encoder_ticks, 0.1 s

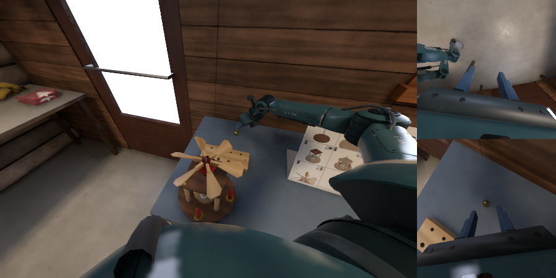R joints 71 60 -84 78 -105 48 15, 599 -399 87, 49 7 -87, 13 -99 0, 42. L joints 103 93 -83 110 97 -109 -45, 327 469 285, 0 -1 -100, 89 45 0, 51. Torso joints 396. Base. Head -20 43. Camera 107 -29 548, 68 -25 -69, -34 -94 0
2853,2731,1088,2939,857,2594,2216,42,3220,3108,1103,3303,3150,809,1538,51,396,0,0,2048,1820,2542

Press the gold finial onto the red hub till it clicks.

2847,2719,1087,2922,855,2586,2213,42,3220,3108,1103,3304,3150,809,1539,51,396,0,0,2048,1818,2542
